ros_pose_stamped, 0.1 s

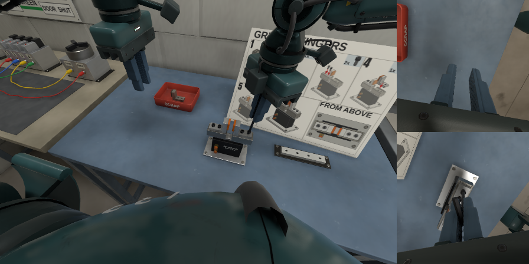R 399 -29 1023, 0 1 -100, -79 -61 0, 5. L 369 237 1081, 0 0 -100, -100 1 0, 20. Base. Head 17 50. Camera 103 22 1280, 62 19 -76, 29 -96 0
right_pose: {position: {x: 0.3995, y: -0.0293, z: 1.0234}, orientation: {x: -0.898, y: 0.441, z: 0.001, w: 0.002}}
right_gripper: {position: 0.0046}
left_pose: {position: {x: 0.3687, y: 0.2367, z: 1.0809}, orientation: {x: -0.705, y: 0.709, z: -0.001, w: 0.002}}
left_gripper: {position: 0.0196}
base: {forward: 0.0000, left: 0.0000, turn_left: 0.000}
head: {pan: 0.296, tilt: 0.870}

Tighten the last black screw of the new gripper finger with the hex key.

right_pose: {position: {x: 0.3985, y: -0.0294, z: 1.0209}, orientation: {x: -0.773, y: 0.634, z: 0.000, w: 0.000}}
right_gripper: {position: 0.0000}
left_pose: {position: {x: 0.3690, y: 0.2369, z: 1.0811}, orientation: {x: -0.705, y: 0.709, z: -0.001, w: 0.001}}
